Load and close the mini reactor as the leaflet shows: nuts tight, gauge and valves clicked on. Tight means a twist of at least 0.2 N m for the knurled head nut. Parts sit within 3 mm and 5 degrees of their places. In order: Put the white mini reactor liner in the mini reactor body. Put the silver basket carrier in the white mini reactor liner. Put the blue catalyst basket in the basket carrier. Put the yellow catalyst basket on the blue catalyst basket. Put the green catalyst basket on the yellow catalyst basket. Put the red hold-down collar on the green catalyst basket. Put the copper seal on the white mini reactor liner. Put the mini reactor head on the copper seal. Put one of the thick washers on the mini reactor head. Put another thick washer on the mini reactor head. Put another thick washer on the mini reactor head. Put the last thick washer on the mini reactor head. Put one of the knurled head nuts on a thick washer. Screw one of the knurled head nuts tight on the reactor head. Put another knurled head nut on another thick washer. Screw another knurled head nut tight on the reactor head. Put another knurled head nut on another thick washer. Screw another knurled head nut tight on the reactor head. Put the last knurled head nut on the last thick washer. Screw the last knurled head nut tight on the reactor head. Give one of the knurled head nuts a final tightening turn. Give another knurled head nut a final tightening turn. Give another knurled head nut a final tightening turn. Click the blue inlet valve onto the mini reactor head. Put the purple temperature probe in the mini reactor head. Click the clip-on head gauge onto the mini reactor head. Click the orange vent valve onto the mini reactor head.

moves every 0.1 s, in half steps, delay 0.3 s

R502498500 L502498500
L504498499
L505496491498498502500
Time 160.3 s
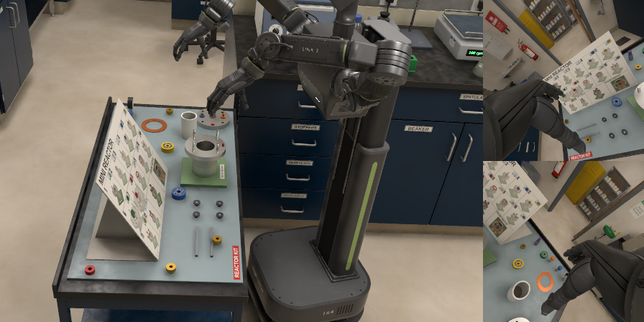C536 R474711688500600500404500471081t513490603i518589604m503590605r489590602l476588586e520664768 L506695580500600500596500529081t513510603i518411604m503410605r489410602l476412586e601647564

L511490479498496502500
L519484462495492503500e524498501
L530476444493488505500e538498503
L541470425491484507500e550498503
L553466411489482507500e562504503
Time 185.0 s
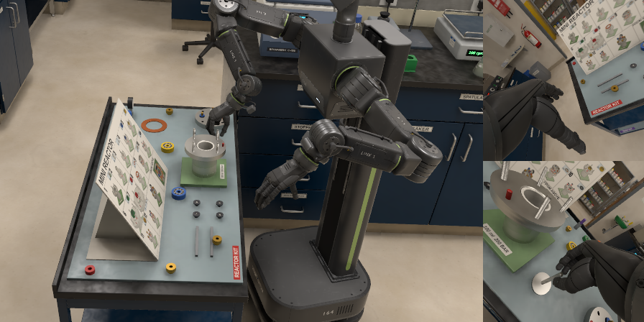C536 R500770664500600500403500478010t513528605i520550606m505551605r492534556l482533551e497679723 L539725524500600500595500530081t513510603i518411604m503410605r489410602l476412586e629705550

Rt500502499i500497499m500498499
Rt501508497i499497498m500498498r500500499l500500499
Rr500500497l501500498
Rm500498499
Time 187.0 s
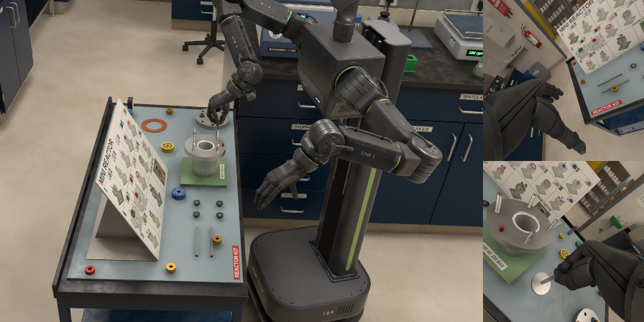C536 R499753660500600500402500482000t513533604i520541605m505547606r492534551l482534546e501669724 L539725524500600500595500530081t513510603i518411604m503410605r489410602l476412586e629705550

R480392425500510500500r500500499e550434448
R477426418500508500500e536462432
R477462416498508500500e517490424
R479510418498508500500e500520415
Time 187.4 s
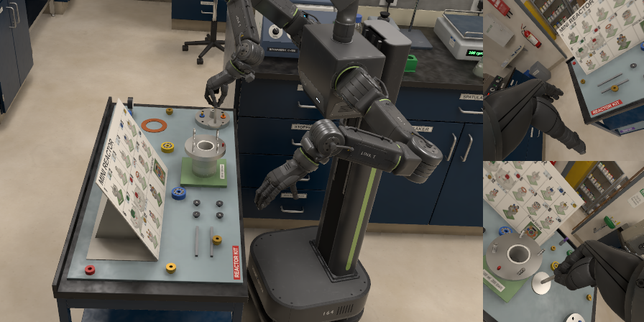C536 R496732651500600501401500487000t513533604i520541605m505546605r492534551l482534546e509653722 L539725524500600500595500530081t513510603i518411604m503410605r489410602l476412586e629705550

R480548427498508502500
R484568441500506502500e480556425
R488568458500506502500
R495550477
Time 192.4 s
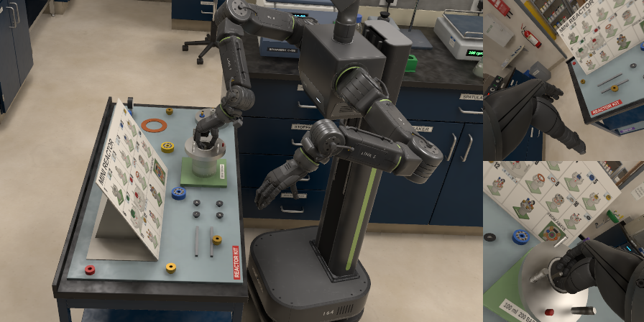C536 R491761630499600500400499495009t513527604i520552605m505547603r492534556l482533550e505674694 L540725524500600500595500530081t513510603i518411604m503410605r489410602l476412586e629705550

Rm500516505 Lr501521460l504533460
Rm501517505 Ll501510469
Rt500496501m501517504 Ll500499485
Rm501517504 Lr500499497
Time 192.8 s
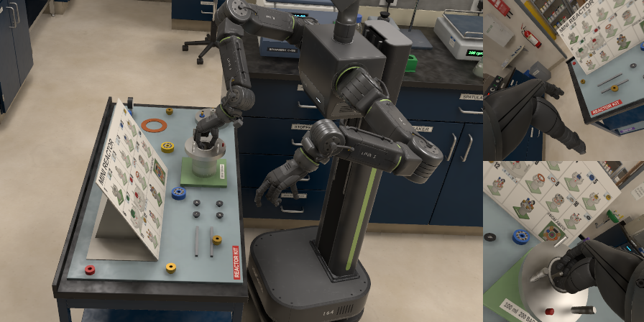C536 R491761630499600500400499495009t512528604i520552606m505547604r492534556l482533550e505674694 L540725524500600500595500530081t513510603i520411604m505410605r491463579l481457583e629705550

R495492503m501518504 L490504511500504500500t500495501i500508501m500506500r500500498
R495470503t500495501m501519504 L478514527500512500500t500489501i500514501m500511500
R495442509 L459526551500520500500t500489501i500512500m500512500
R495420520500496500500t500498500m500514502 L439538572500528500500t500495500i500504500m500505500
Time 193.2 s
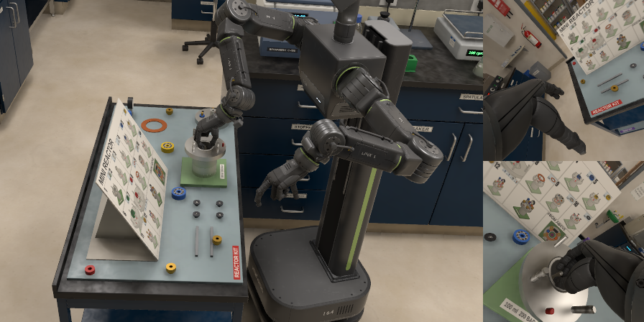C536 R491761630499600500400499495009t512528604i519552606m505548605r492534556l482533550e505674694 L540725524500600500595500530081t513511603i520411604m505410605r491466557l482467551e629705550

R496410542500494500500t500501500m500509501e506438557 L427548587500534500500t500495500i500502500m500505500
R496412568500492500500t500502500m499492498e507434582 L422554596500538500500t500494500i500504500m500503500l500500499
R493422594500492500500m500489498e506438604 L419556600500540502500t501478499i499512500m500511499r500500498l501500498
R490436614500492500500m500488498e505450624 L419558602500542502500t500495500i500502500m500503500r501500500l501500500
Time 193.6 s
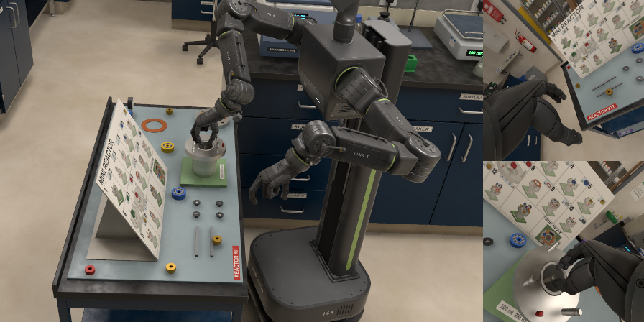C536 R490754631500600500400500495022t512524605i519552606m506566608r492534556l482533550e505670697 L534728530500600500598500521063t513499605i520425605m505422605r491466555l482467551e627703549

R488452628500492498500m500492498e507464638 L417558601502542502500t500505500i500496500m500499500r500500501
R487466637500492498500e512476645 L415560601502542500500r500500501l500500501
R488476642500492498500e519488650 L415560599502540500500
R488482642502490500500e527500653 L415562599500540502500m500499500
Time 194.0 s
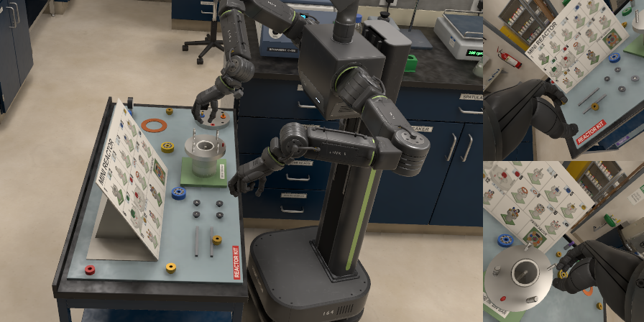C536 R489741643499600500400499491016t512526605i519552606m506557607r492534556l482533550e506660712 L521737545501600499600499500042t513485604i519432605m505430605r492466554l482467549e618697546

R488488642502490500500e530526664 L417562599500540502500
R488494644502490500500e537550671 L417562599500542502500
R486498643500492500500e548572676 L417562599502542502500
R486502643500492500500e563594672 L415562601502540502500
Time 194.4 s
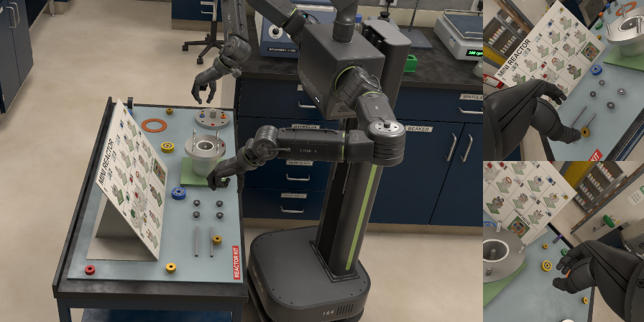C536 R486737665500600499401500486014t512526605i519552606m505552605r492534556l482533550e509657736 L507747560501600500597499477057t513495605i520426605m505426605r492466556l482467550e602691545

R488504642500492500500e578616664 L415564601502540502500
R488508642502492500500e592632650 L415564599500540502500
R488510642502492500500e607638632 L418564597500540502500
R488512644502492500500 L422566594500540502500
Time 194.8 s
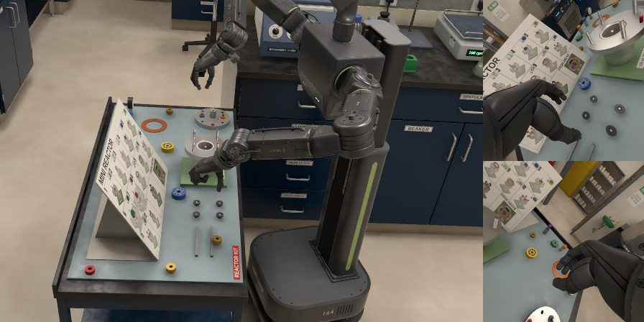C536 R484736688500600499402499481014t512526605i519552606m505552605r492534556l482533550e516667764 L494757576501600500590499456057t513496605i520426605m505426605r492466556l482467550e582689548

R488512642502492500500 L432564583502536502500
R489514638502492500500 L446558565502530502500
R489514622502492500500 L464542543502520502500
R492512600 L481526524500512502500
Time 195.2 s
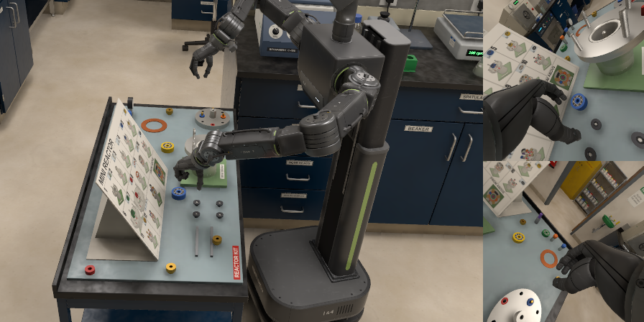C536 R481737710500600499403500476014t512526605i519552606m505552605r492534556l482533550e532688787 L480767591501600500578499437057t513496605i520426605m505426605r492466556l482467550e563696556

R496508570502496500500
R498504540
hold
hold
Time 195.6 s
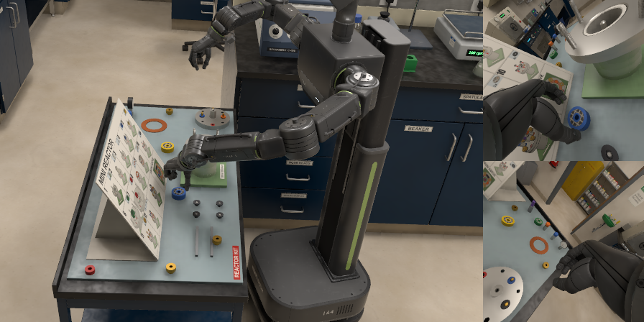C536 R479739730500600499404500472014t512526605i519552606m505552605r492534556l482533550e550703796 L473775600501600500568500427057t513496605i520426605m505426605r492466556l482467550e554704563

hold
hold
hold
hold
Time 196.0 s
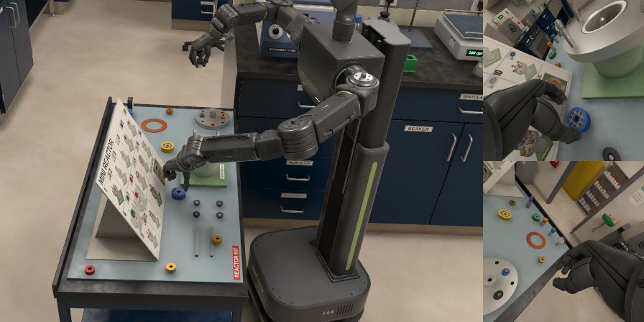C536 R479740735500600500404500471014t512526605i519552606m505552605r492534556l482533550e554706797 L473776600500600500568500426057t513496605i520426605m505426605r492466556l482467550e553705564

R505498497 L502498498
R505496495 L503498496
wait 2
L502498498
hold
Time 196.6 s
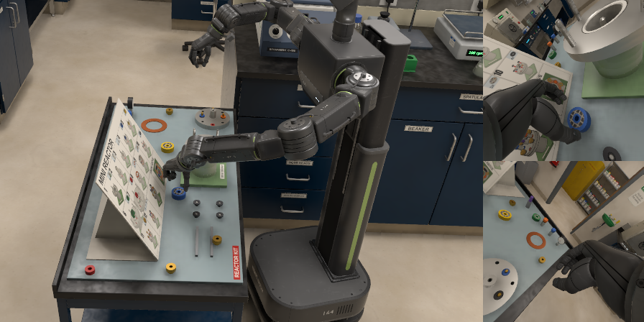C536 R479740735500600500404500471014t512526605i519552606m505552605r492534556l482533550e553706797 L473776600500600500568500426057t513496605i520426605m505426605r492466556l482467550e553705564

hold
L504510499
L506522499
L506532499
L504538501
L504536501
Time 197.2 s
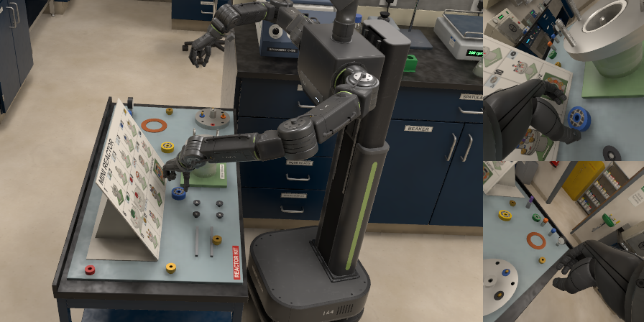C536 R479740735500600500404500471014t512526605i519552606m505552605r492534556l482533550e553705797 L473776600500600500568500426057t513496605i520426605m505426605r492466556l482467550e553705564

L504530501
L504520501
hold
hold
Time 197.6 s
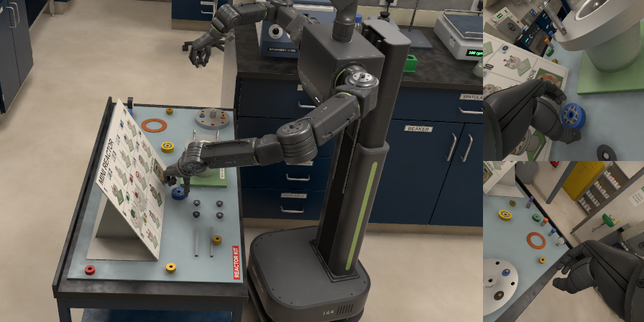C536 R479740735500600500404500471014t512526605i519552606m505552605r492534556l482533550e553706797 L473782600500600500568500426057t513496605i520426605m505426605r492466556l482467550e553709564

Lt500498500i500502500m500503500
Lt500496500i500505500m500505500
Lt500496500m500505500
Lt500496500i500505500m500505500
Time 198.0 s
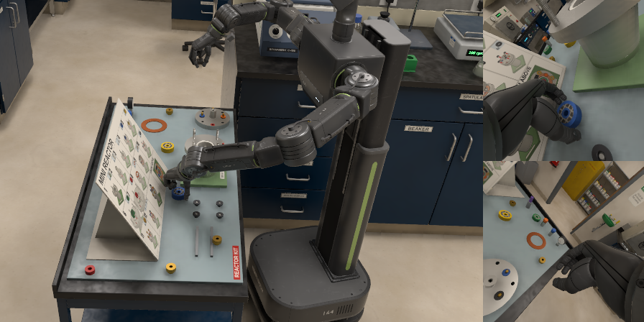C536 R479740735500600500404500471014t512526605i519552606m505552605r492534556l482533550e553706797 L473784600500600500568500426057t513496605i520426605m505426605r492466556l482467550e553710565

Lt500496500i500505500m500505500
Lt499496500i500505500m500505500
L502498498t499496500i500505500m500505500
Lt500496500i500505500m500505500
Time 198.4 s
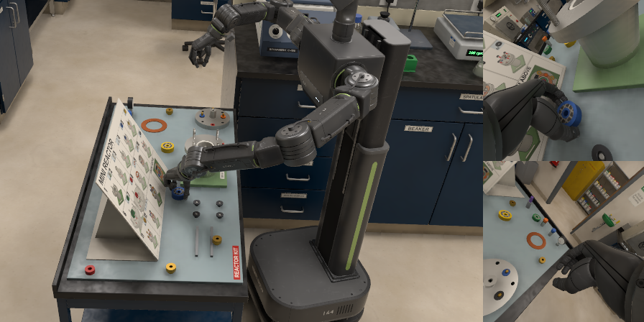C536 R479740735500600500404500471014t512526605i519552606m505552605r492534556l482533550e553706797 L473784600500600500568500426046t513491605i519432605m505432605r492466556l482467550e553710565

Lt500499500i500501500m500501500
Lt501494499i500501499m500502499r500500499l500500499
Lt501489499i500503500m500503499r500500497l500500498
Lt501490499i500504500m500504499l501500498
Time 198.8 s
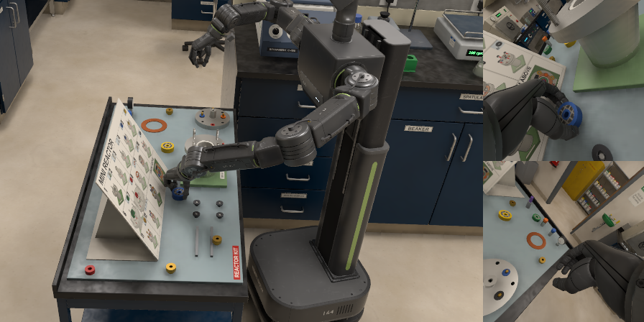C536 R479740735500600500404500471014t512526605i519552606m505552605r492534556l482533550e553706797 L473784600500600500568500426040t512490605i520437606m505437606r492466556l482467550e553710565

Lt500490499i500506499m500506499r500500497l501500498
Ll501500498
Lr500500498l500500498
Lr500500498l500500498
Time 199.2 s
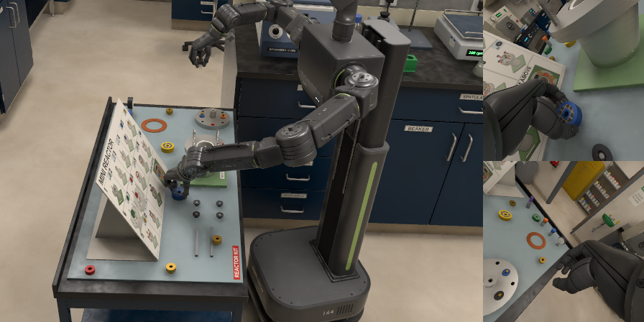C536 R479740735500600500404500471014t512526605i519552606m505552605r492534556l482533550e553706797 L473784600500600500568500426039t513488605i520436606m505436605r492466553l482467548e553710565

hold
Lr500500498l500500498
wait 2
L504474503500496500500t501490499r500499499l500499499
L505448505500492500500
L507412509500482500500e508430483
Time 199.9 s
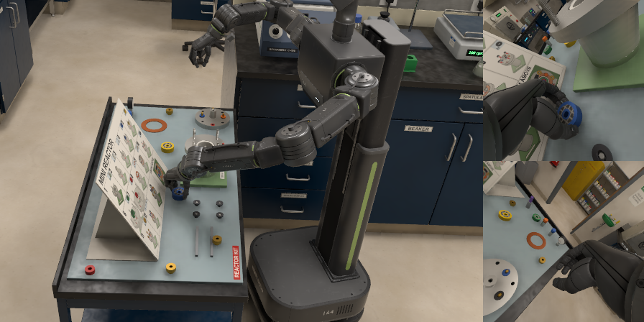C536 R479740735500600500404500471014t512526605i519552606m505552605r492534556l482533550e553706797 L473784600500600500568500426039t513488605i520437605m505437605r492467549l482467544e553710565

Re496494499 L510388514500474500500e515406480
L515370520500468500500r500499499l500499499e518388484
R502500500 L519364525500466500500e521384491
L522360531502464500500e525384497
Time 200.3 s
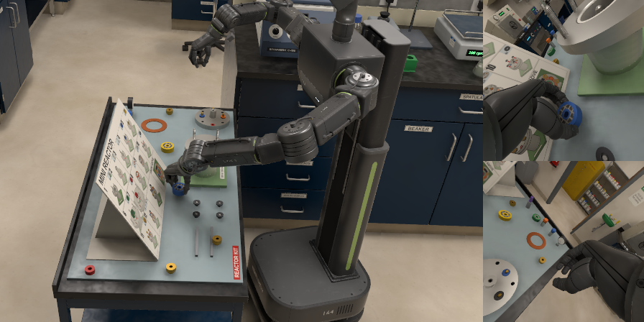C536 R479740735500600500404500471014t512526605i519552606m505552605r492534556l482533550e553705797 L473778600500600500571500429039t513488605i520437605m505437605r492466548l482466544e554706563

L525364538502464500500e523386507
L530372545500464500500r499499499e525402510
L535386551500466500500e520420513
L538412560500470500500
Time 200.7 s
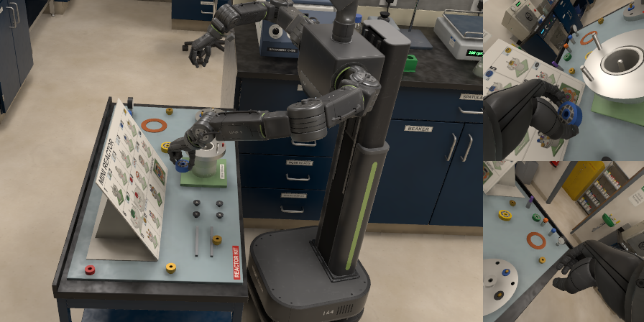C536 R479740735500600500404500471014t512526605i519552606m505552605r492534556l482533550e553705797 L475757604500600500582500443039t513488605i520437605m505437605r492465547l482465543e557687561

L539444564502474498500
L543486569502474498500
L543524571502474498500
L541562566500472500500
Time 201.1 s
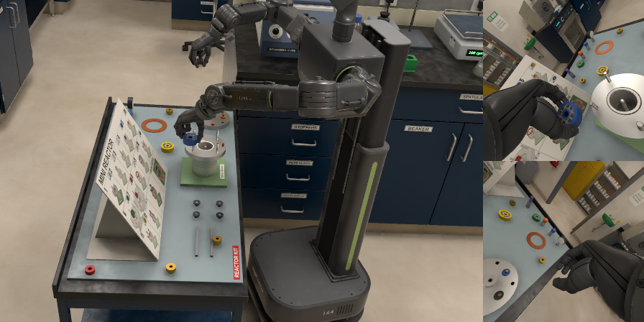C536 R479740735500600500404500471014t512526605i519552606m505552605r492534556l482533550e553705797 L480738612499600500591500460039t513488605i520437605m505437605r491464547l482465543e561672563

L538584562500470500500
L532586549502472500500
L523574536502478500500
L515546520502486502500
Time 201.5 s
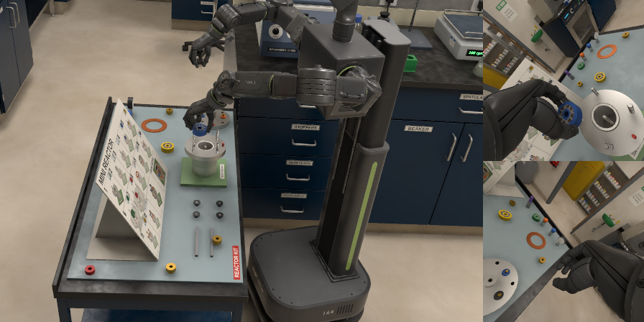C536 R479740735500600500404500471014t512526605i519552606m505552605r492534556l482533550e553705797 L487739623500600500596500473039t513488605i520437605m505437605r491464547l482465543e559668567

L509524509
hold
hold
hold
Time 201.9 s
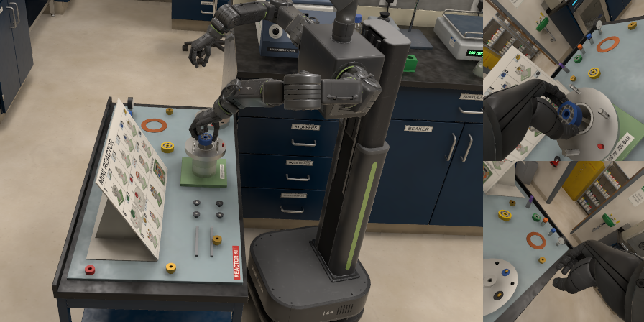C536 R479740735500600500404500471014t512526605i519552606m505552605r492534556l482533550e553705797 L490752630500600500599500486039t513488605i520437605m505437605r491464547l482465543e552674570

hold
L502500500
L502502502
L502508502
L502516500
L502522498
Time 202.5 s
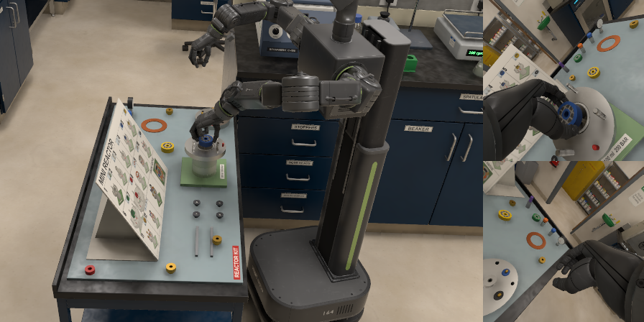C536 R479740735500600500404500471014t512526605i519552606m505552605r492534556l482533550e553705797 L491753630500600500599500487039t513488605i520437605m505437605r491464547l482465543e551675570

L502522498t501493499i499503500m500504499
L502516498t500497500i500501500m500501500
Lt500501500i500499500m500499500
Lt500501500i500499500m500499500
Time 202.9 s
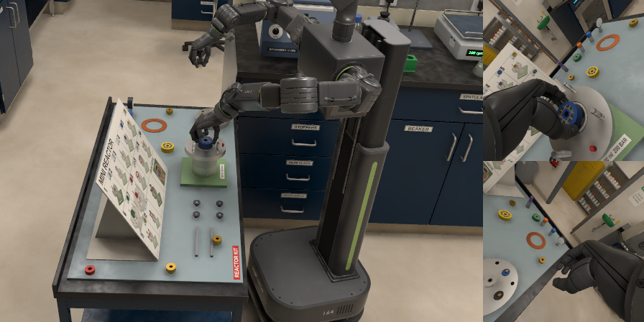C536 R479740735500600500404500471014t512526605i519552606m505552605r492534556l482533550e553705797 L490755630500600500599500487039t513488605i520437605m505437605r491464547l482465543e550677570

Lt500502500i500498500m500498500
Lt500503500i500498500m500498500
Lt500506500i500493500m500493500r500501501l500500501
Lt500508500i500491500m500493500
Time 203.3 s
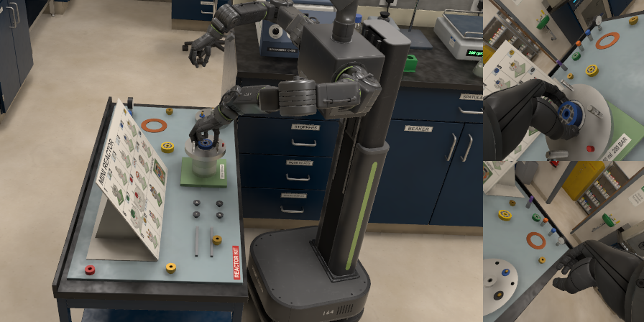C536 R479740735500600500404500471014t512526605i519552606m505552605r492534556l482533550e553705797 L490757630500600500599500487041t513489605i520436605m505435606r491464547l482465543e550678570

Lt500507500i500491500m500493500r500500504l501502504
Lt500503500m500493500r500501504l501503504
Lt500498500i499500500m500494500r500501506l501501504
Li500502500m500495500l500500503
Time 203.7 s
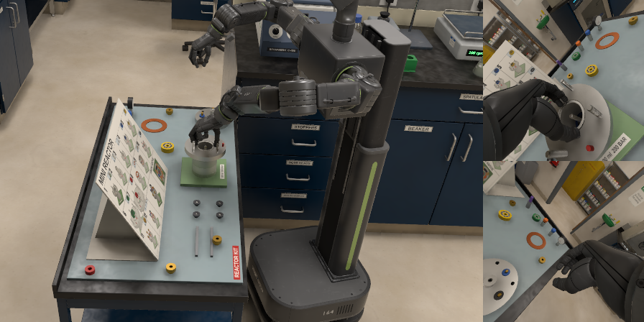C536 R479740735500600500404500471014t512526605i519552606m505552605r492534556l482533550e553705797 L491757630500600500599500487051t513494605i520429605m505432605r491465547l481465543e550679570

Lt500499500i500501500m500499500r500500504l500500503
Lt500494500i500502500m500504500r500500501l500500501
Lt500491500i500504500m500507500r500500498l501500498
Lt500491500
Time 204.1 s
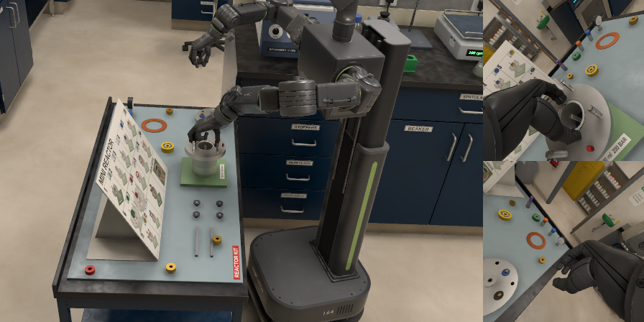C536 R479740735500600500404500471014t512526605i519552606m505552605r492534556l482533550e553705797 L490757630500600500599500487058t513496605i520426605m505426605r491466554l482467548e550679570

Lt500492500i500504500m500502500r500500498
Lt500503500i500498500m500496500r500500502l500500501
Lt500505500r500500502
L502500500500500500500t500506500
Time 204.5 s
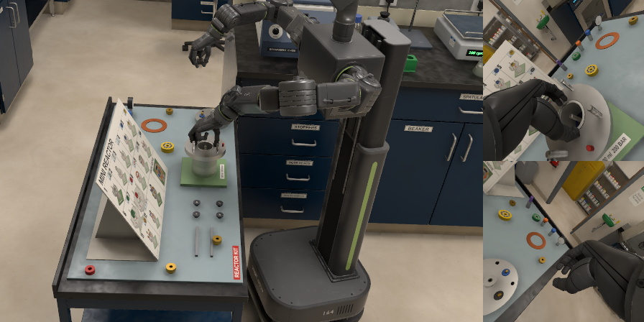C536 R479740735500600500404500471014t512526605i519552606m505552605r492534556l482533550e553705797 L491757630500600500599500487048t513491605i520430605m505431605r491466553l482467548e550678570

Lt500506500r500500501l500500502e497494506
R500502486t500496500i500505500m500505500 L504486499r500500501
R493512463t500490500i500511500m500511500 L505462495500498500500t500502500
R483526433500502500500t500485500i500515500m500515500 L510436483500496500500t500499500
